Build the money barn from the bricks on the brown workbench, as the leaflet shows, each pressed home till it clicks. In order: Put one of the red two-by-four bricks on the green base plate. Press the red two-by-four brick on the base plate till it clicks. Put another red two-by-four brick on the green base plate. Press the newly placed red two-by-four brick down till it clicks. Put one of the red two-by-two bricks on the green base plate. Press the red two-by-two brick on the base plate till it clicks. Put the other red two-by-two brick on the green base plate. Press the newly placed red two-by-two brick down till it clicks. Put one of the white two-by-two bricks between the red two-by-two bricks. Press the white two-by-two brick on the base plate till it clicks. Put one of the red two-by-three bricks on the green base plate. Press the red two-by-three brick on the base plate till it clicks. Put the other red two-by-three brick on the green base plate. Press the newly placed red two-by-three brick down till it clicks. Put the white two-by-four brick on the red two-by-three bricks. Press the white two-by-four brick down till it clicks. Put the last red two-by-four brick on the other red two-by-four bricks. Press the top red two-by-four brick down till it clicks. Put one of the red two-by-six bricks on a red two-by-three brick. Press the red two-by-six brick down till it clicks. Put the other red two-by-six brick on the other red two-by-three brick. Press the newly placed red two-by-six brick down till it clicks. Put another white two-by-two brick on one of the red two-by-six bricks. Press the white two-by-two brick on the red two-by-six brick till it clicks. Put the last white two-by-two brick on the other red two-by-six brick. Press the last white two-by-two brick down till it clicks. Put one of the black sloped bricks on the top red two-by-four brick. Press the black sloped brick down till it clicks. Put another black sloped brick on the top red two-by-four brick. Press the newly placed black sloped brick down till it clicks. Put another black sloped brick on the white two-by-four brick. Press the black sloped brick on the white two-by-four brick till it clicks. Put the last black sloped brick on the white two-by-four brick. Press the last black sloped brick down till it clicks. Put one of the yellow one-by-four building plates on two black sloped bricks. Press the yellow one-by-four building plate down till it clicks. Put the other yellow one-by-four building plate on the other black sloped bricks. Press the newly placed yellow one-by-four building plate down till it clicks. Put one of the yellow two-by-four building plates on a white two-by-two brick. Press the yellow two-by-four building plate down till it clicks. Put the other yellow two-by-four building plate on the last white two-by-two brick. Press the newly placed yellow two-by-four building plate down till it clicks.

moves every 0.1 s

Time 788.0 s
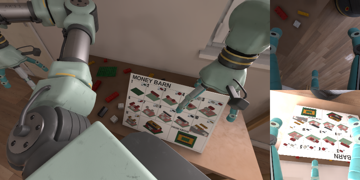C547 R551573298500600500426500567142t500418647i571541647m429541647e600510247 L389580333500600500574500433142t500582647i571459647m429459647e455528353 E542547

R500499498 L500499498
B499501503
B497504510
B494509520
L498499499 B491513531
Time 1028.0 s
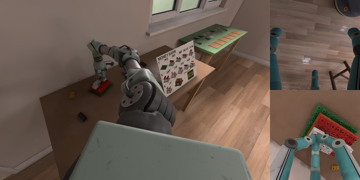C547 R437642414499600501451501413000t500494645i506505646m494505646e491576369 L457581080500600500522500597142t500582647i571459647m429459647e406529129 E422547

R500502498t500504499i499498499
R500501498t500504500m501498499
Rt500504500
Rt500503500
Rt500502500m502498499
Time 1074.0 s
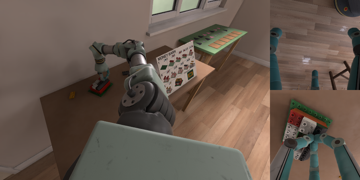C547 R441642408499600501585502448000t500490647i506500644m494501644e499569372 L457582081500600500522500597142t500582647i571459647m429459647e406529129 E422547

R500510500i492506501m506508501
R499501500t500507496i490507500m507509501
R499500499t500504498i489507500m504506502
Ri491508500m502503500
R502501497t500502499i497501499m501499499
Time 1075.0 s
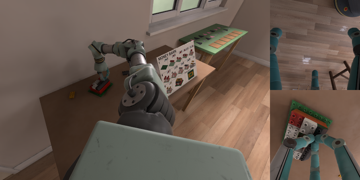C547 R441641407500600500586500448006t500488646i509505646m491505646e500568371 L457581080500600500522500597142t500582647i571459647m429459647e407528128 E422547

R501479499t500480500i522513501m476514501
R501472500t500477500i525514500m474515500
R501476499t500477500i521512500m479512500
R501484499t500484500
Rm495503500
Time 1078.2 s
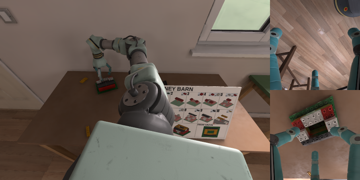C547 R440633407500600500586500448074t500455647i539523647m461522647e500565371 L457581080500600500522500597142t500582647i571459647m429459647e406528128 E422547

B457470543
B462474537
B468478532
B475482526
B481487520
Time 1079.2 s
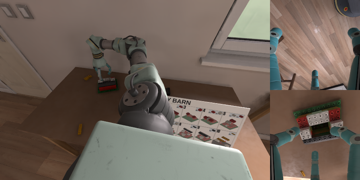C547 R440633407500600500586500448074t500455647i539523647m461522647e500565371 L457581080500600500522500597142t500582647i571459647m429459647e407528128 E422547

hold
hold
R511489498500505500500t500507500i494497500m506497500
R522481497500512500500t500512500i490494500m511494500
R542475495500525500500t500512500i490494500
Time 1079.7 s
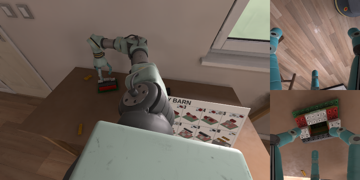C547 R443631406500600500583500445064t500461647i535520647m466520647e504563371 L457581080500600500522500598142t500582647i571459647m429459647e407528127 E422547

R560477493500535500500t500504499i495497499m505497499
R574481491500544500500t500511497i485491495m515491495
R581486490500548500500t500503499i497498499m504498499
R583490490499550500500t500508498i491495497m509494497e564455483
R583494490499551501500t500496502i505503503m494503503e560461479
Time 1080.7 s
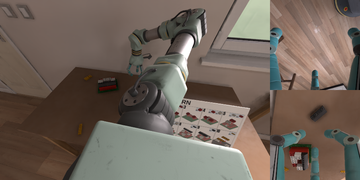C547 R505624399499600500467500405048t500468647i527516647m472516647e553536356 L457581080500600500522500597142t500582647i571459647m429459647e407528128 E422547

R582508490500551500500e543494467
R582512491500551500500e541500467
R581515490500550500500e538505468
R580520491500550500500e533509471
R577525491500550500500e529515474
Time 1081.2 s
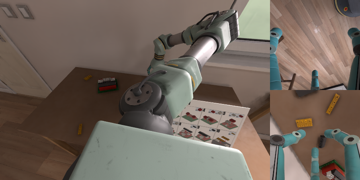C547 R538630395499600500413499451048t500468647i527516647m472516647e569535343 L457581080500600500522500597142t500582647i571459647m429459647e406528128 E422547

R569532492500549500500e524521479
R558537493499546500500e518526485
R540537495499536499500e510528494
R524533497500526499500
R511522499500514499500
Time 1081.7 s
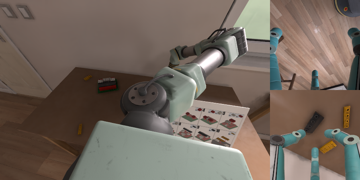C547 R560644392499600500400499510048t500468647i527516647m472516647e576545337 L456581080500600500522500597142t500582647i571459647m429459647e406528128 E422547

hold
hold
R500499499
hold
hold
Rt500487500i492496500m508495500
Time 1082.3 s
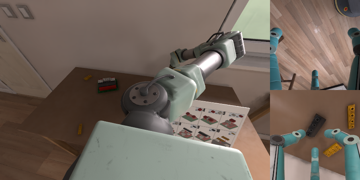C547 R561647392500600500401500515048t500468647i527516647m472516647e577547337 L456581080500600500522500597142t500582647i571459647m429459647e406528128 E422547

hold
Rm507496500
hold
hold
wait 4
R498504500
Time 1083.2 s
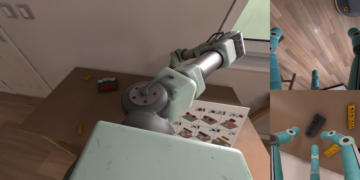C547 R561647392500600500401500515044t500455647i520512647m480511647e577547337 L456581080500600500522500597142t500582647i571459647m429459647e406528128 E422547

R495509500500501500500
R495518500
R497523500
R499524499
R500520500
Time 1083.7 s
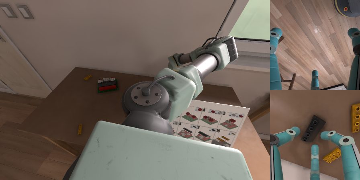C547 R560655392500600500401500516044t500455647i520512647m480511647e575552339 L456581080500600500522500597142t500582647i571459647m429459647e406528128 E422547

R500512499
hold
hold
hold
Rt500510500i492495500m507496500
Rt500511500i493496501m506496501
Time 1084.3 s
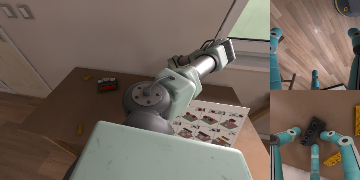C547 R560657392500600500401500516037t500460647i517510647m483510647e575554340 L456581080500600500522500597142t500582647i571459647m429459647e406528128 E422547

R501499500i493495500m507496501
Ri495497499m506497500
Rt500503500i494496498m506497499
Rt500504499i492494497m509495497
Rt500505498i491493496m509493495
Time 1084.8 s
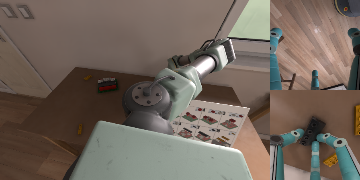C547 R560657392500600500401500516023t500465647i509507647m491507647e575554340 L456581080500600500522500597142t500582647i571459647m429459647e406528128 E422547

Rt500507498i492493496m508493495
Rt500508497i495493496m504493495
Rt500510497i498493496m501493496
hold
hold
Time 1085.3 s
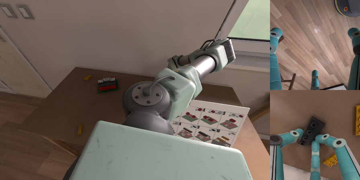C547 R560657392500600500401500516020t500464646i507506645m493506645e575554340 L456581080500600500522500597142t500582647i571459647m429459647e406528128 E422547

hold
R500488499
R500476499
R498464500500497500500
R493458501500492500500e503473494
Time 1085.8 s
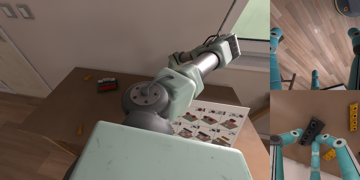C547 R559650392500600500401500515020t500464646i507506645m493506645e575550339 L456580080500600500522500597142t500582647i571459647m429459647e406528128 E422547

R483459503500481500500
R474463504500469500500
R466470506500458500500
R461476507500452500500
R458480508500449500500e483487515
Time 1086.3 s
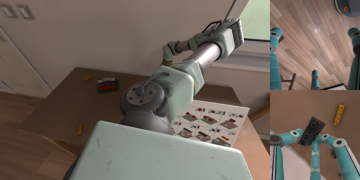C547 R547637395500600500406500465020t500464646i507506645m493506645e572540341 L456581080500600500522500597142t500582647i571459647m429459647e406529128 E422547

R457483508500448500500e483491515
R457485508500447500500e482494516
R456487508500447501500e480496518
R456489508500447500500e478497519
R455491508500447500500e477498519
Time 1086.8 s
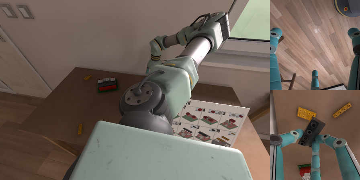C547 R529631398500600500456500410020t500464646i507506645m493506645e565537348 L456581080500600500522500597142t500582647i571459647m429459647e406528128 E422547

R455492508500447500500e475501520
R455492508500447500500
R455493508500448500500
R455493508500448500500
R455494508500448501500
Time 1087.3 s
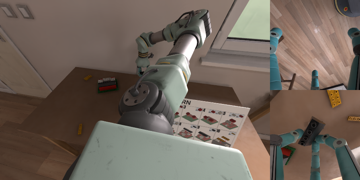C547 R510629402500600500529500404020t500464646i507506645m493506645e554537356 L457581080500600500522500597142t500582647i571459647m429459647e406528128 E422547

R454495508500447501500e472509518
R455496508500447500500e472512517
R454497508501447500500
R455497509501447500500
R454498508501447500500
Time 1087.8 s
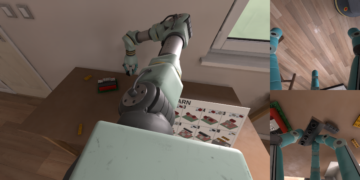C547 R491628406500600500587500451020t500464646i507506645m493506645e542541363 L457581080500600500522500597142t500582647i571459647m429459647e407528128 E422547

R454498508500447500500
R454499508500447500500
R455500508500447500500
R455500508501447500500
R455501508501447501500
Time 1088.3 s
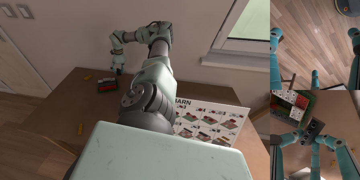C547 R472628410500600500597500525020t500464646i507506645m493506645e528549369 L457581080500600500522500597142t500582647i571459647m429459647e407528128 E422547

R455502508501447500500
R455503508500447500500
R454504508500447500500
R455505508500447500500
R456507508501447500500e449522500
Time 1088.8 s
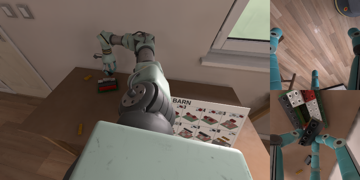C547 R453630414500600500553500585020t500464646i507506645m493506645e511561371 L457581080500600500522500597142t500582647i571459647m429459647e407528127 E422547

R459508507501447500500e451517497
R463509506501448500500e452512496
R470511505501452500500
R476513504501459500500
R485515502501472500500
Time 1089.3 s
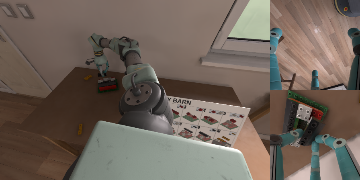C547 R439635417500600500488500599021t500464646i507506645m493506645e493566370 L457580080500600500522500597142t500582647i571459647m429459647e407528127 E422547

R492516501501484500500
R497511500500493500500
hold
hold
R501499499
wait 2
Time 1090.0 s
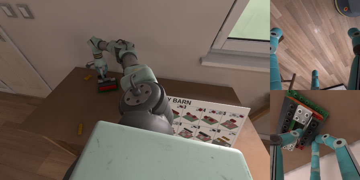C547 R437639417500600500478500598021t500464646i507506645m493506645e488568369 L457581080500600500522500597142t500582647i571459647m429459647e407528127 E422547

hold
R501499500502500502500
R500501500503499503500
R500507500503499503500
R500512499
R500513498
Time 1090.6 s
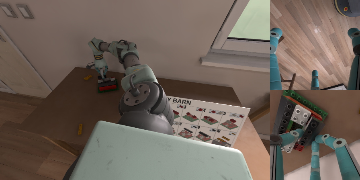C547 R437641417497600503477496597021t500464646i507506645m493506645e490569369 L457580080500600500522500597142t500582647i571459647m429459647e407528127 E422547

R501510497
R501506498
R502503498
R501502498
R501502498
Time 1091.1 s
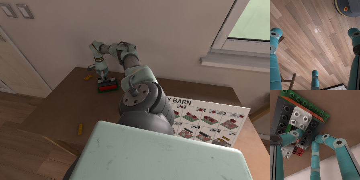C547 R437645417497600503477496597021t500464646i507506645m493506645e490571369 L457580080500600500522500597142t500582647i571459647m429459647e407528127 E422547

hold
R501500498
R501499499
R502499500
R501499500
R500499500
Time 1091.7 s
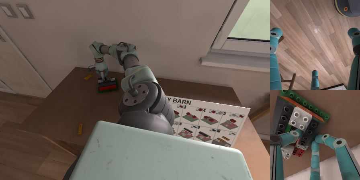C547 R437646417497600503477497597020t500464646i507506645m493506645e490571369 L457581080500600500522500597142t500582647i571459647m429459647e407528128 E422547

hold
hold
R501499499
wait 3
R501502499
R501505499
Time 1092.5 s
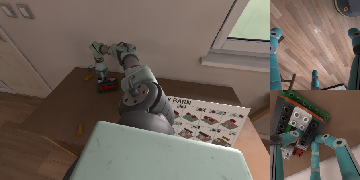C547 R437646417497600503477496597020t500464646i507506645m493506645e490571369 L457581080500600500522500597142t500582647i571459647m429459647e407528127 E422547

R501508499
R501510499
R501510499t500503501i505500503m495500504
R501507499t500505501i508500504m495498503
R501502500t500507501i510499504m494497503
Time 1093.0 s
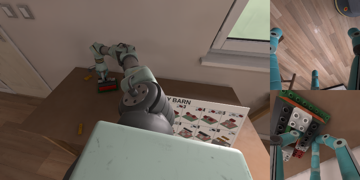C547 R437647417497600503478496597021t500464647i507506645m492506646e489572369 L457581080500600500522500597142t500582647i571459647m429459647e407528128 E422547

R501498500t500509500i512498505m491497504
R501497500t500511498i514497504m489496504
Rt500512496i512495503m488496503
hold
hold
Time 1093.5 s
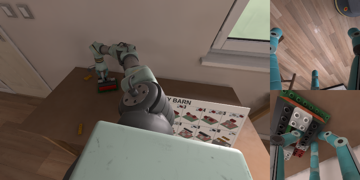C547 R437646416497600503477496597029t500465648i516507649m487506648e490571369 L457581080500600500522500597142t500582647i571459647m429459647e407528128 E422547

hold
hold
Rt500484499i505506499m495503500
Rt500483499i504508499m493505500
Rt500482499i503509499
Rt500493500i502503498
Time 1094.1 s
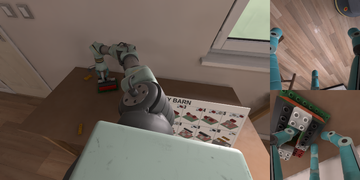C547 R437646417497600503477496597048t500450647i519514649m480510649e490571369 L457580080500600500522500597142t500582647i571459647m429459647e407528127 E422547

Rt500503500i500498498m501500499
Rt500507500i499496498
hold
Ri499498500m502500499
hold
Rt500501500
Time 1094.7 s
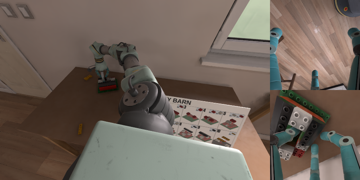C547 R437646417497600503477496597043t500455647i519511647m482510647e490571369 L457580080500600500522500597142t500582647i571459647m429459647e407528127 E422547

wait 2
R501492499
R501485499
R500479496499500499500
R499479492497500497500
R498483485
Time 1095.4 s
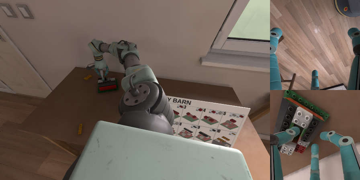C547 R437641416498600502477498597042t500455647i519511647m482510647e491569369 L457580080500600500522500597142t500582647i571459647m429459647e407528127 E422547

R498489481
R499494483
hold
hold
hold
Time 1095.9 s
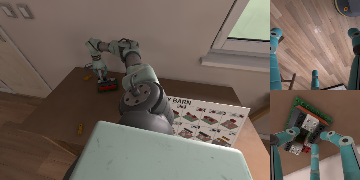C547 R436639411500600500477500597042t500455647i519511647m482510647e493567370 L457580080500600500522500597142t500582647i571459647m429459647e407528127 E422547

hold
Rt500515501i494496501m507496501
Rt500508504m507496500
Rt500508503i493496500m508496499
Rt500511502i491495498m509495498
Rt500515500i492496498m507496498
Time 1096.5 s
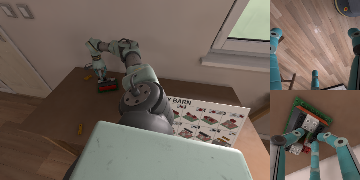C547 R436639411500600500477500597023t500466650i511506647m490506647e493568370 L457580080500600500522500597142t500582647i571459647m429459647e407528127 E422547

Rt500516498
Rt500517496i497498499m502499499
Rt500516496
hold
hold
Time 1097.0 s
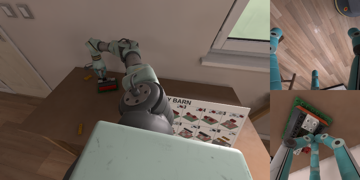C547 R436639411500600500477500597001t500491647i507504646m493504646e493568370 L457580080500600500522500597142t500582647i571459647m429459647e407528127 E422547

Rt500503499
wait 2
R501503499
R500508500
R500515501
R500518502
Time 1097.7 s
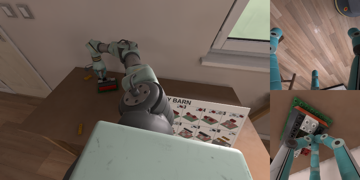C547 R436641411500600500477500597000t500491647i506502645m493503646e492569370 L457581080500600500522500597142t500582647i571459647m429459647e407528128 E422547

R501520502i498500500
R501522502i497501500m503500500
Ri496503500m504502500
R502519501i494505501m505503501
R502511500i493507501m506504501
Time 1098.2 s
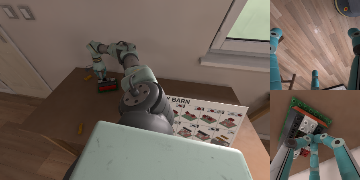C547 R435642413498600501478499597000t500491647i506501645m494502644e489570371 L456581081500600500522500598142t500582647i571459647m429459647e406529130 E422547

R503502498i491508500m509504500
R503501498i491508501m510505500
R502501499
R502502500i500499499m500499499
Rm500499498
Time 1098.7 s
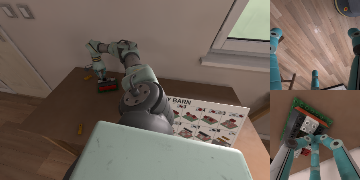C547 R436641411500600500477499597000t500491647i506504647m494504647e492569370 L457581080500600500522500597142t500582647i571459647m429459647e407528128 E422547

hold
hold
R503492499500501500500t500492500i508505501m492505501
R506484499500504500500t500484500i517510501m485509501
R512478498500513500500t500480500i521512501m480512501
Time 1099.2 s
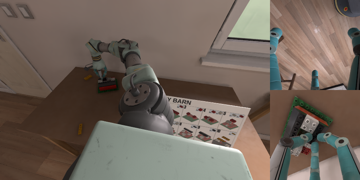C547 R437639411500600500479500598020t500481647i516509646m485509646e493568370 L457580080500600500522500597142t500582647i571459647m429459647e407528127 E422547

R520477495500524500500t500483499
R528481493500537500500t500490500i509505500
R535484491500546500500i503502500
R539488491499551500500
R540490491499553500500
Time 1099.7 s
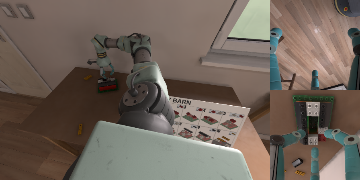C547 R449632408500600500535500594048t500468647i527516647m472516647e506562371 L457580080500600500522500598142t500582647i571459647m429459647e407528127 E422547

R541493491499553500500
R540495490500553500500
R541496490500554500500
R541497490500554500500
R541498490500554500500
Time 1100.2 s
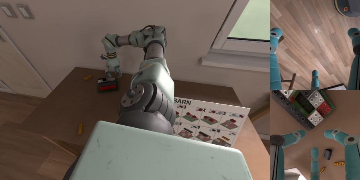C547 R465631404500600500590499543048t500468647i527516647m472516647e522553370 L457580080500600500522500597142t500582647i571459647m429459647e407528128 E422547

R541499490500553501500
R541500490500554501500
R541501491500554501500
R541503490499554500500
R541504490499553500500e527486489
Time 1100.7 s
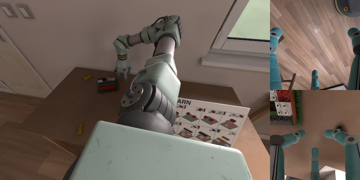C547 R482632400500600500595500468048t500468647i527516647m472516647e534543366 L457580080500600500522500597142t500582647i571459647m429459647e407528128 E422547

R541505490499553500500
R540506491500553500500
R540508491500554500500
R539510491500554500500
R537511491500554500500e521496489
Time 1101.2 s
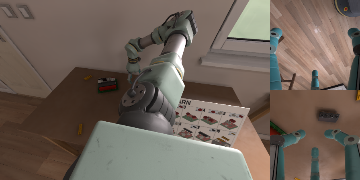C547 R498636396500600500546500411048t500468647i527516647m472516647e544539362 L457581080500600500522500597142t500582647i571459647m429459647e407529128 E422547

R534513491500553500500
R530515493500553500500
R526516494500553500500
R519517495500552500500
R514517496500549500500e504507499
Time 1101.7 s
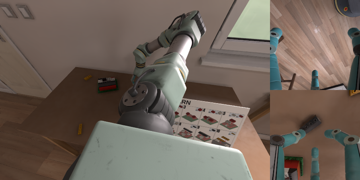C547 R509643394500600500473500404048t500468647i527516647m472516647e550539359 L457581080500600500522500597142t500582647i571459647m429459647e406528128 E422547

R509515498500539500500
R506513499500528500500
R503508500500516500500
hold
hold
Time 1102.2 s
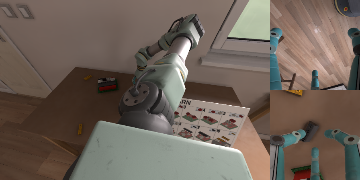C547 R510647394500600500443500418048t500468647i527516647m472516647e550541359 L457581080500600500522500597142t500582647i571459647m429459647e406528128 E422547

hold
hold
Rt500487500i492495500m508495500
hold
Ri493496500
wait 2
